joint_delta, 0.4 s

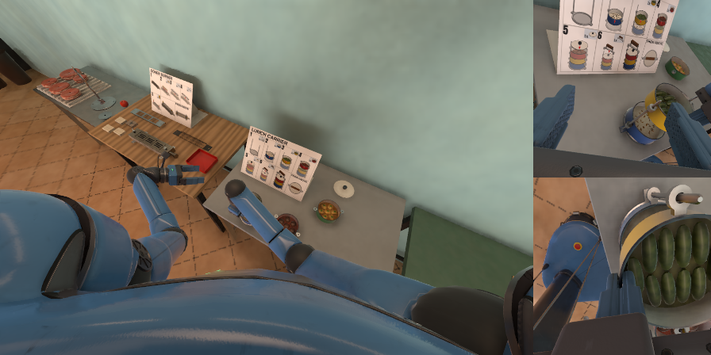R joints -50 23 76 0 -98 -15, 396 165 973, 0 0 -100, 91 -41 0, 4. L joints 46 19 78 66 -108 110, 508 378 1086, 44 -79 -43, -75 -58 31, 94. Torso joints 845. Base. Camera 100 10 1758, 54 7 -84, 14 -99 0

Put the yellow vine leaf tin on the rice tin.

R499500458496544501496 L500500501500500500500 B500500500
